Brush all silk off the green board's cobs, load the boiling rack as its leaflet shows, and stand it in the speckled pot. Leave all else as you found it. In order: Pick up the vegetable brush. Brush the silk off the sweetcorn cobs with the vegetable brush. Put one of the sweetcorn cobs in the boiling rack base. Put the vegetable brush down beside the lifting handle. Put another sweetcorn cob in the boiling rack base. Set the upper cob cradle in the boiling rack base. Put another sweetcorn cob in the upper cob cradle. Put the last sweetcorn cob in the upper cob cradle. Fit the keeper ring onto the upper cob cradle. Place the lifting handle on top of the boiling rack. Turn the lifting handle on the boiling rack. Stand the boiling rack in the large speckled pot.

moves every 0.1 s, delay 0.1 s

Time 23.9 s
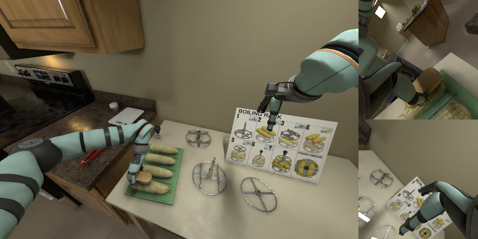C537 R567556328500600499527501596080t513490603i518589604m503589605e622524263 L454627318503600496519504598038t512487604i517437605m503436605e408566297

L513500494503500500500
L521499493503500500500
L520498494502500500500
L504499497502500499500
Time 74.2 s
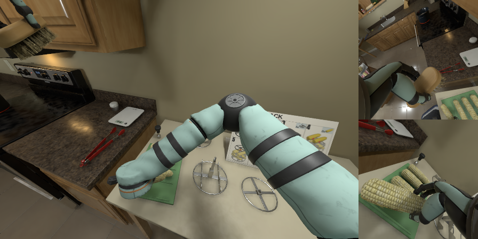C537 R473616312491599492524510597028t507518604i528556605m505561605e534541310 L426502321530593521594468509037t513487605i518438605m504437605e411486252

R490449504482510522500t514541480i488475488
R489448504481511524500
R489448503481511524500t514541480i489473488
R488448502481511524500
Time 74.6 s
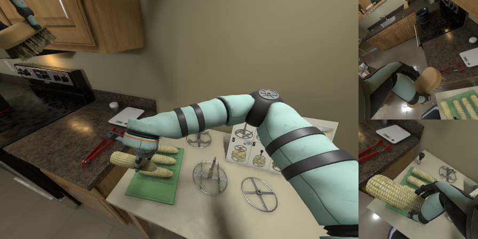C537 R466593312457585470530544585029t513518604i524559605m504560605e550539313 L426502321530593521594468509037t513487605i518438605m504437605e410485252

R486449501481511524500
R486449500481510525500t504540480m500487495e512523503
R487450500481510525500
R487451500481511524500t497539481i498470487m501491496
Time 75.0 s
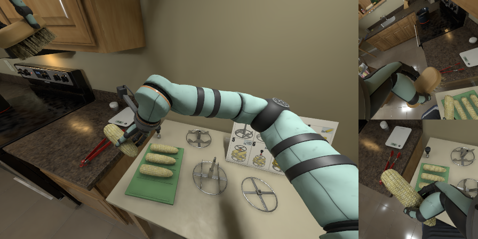C537 R459570312426553460520575563027t524519603i519561605m503555604e558545315 L426502321530593521594468509037t513487605i518438605m504437605e410485252

R486451500481511524500
R486453498482510523500t495539482
R487456498483509522500
R489463497486508519500t494538482e489521499
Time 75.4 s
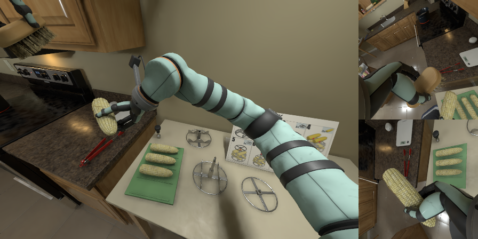C537 R452548312408513464498593537026t523519603i517561605m503556604e557553315 L426501321529593521594468509037t513487605i518438605m504437605e410485251

R492472497489506514500
R496482498493504509500t494538482m501490496
R499491498
R501497498
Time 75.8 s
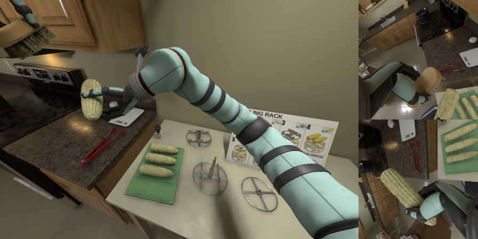C537 R448537312405491471484596524027t520519604i518561605m503557604e553559315 L426502321530593521594468509037t513487605i518438605m504437605e411485251

hold
Rt497538482m501487495
hold
hold
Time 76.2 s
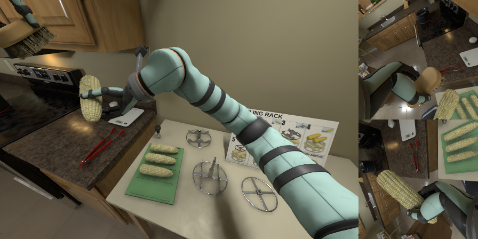C537 R448537312405491471484596524028t515519604i518561605m504559605e553560315 L426502321529593521594468509037t513487605i518438605m504437605e410485251

hold
R501498498
hold
hold
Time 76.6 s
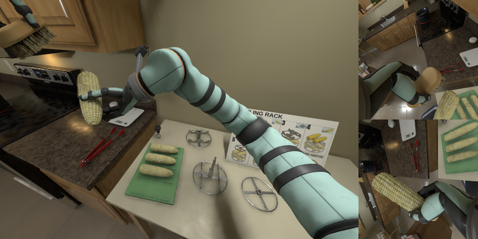C537 R448537312405491471484596524028t511519604i518560605m504560605e553560315 L426502321529593521594468509037t513487605i518438605m504437605e410485251

L512501501500497507500
L525505503500493514500
Rt506538482i498471488m500484494 L536509505499489520500
L540512506499488523500
